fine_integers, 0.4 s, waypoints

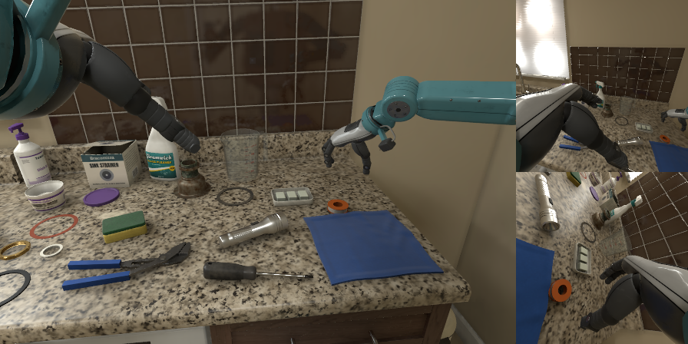R 475 -501 123, 5 -33 -94, 99 11 2, 78, tips 15 0 124, 21 93 125, 4 93 125. L 452 15 370, 0 -75 -66, -96 19 -22, 96, tips 15 12 123, 21 -106 124, 4 -106 125. Camera 181 180 446, 59 -68 -43, -76 -65 -3
47486,-50080,12307,19088,21294,-3132,7819,1480,-5,12427,2090,9312,12534,408,9317,12529,45189,1470,37001,14803,-19995,9029,9600,1513,1192,12311,2122,-10561,12426,406,-10614,12531

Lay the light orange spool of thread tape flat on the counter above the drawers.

47047,-46888,5776,14177,24488,-2184,7909,1483,-85,12428,2085,9312,12530,414,9320,12529,45184,1464,36997,14804,-20000,9025,9600,1513,1192,12311,2123,-10561,12426,406,-10614,12531
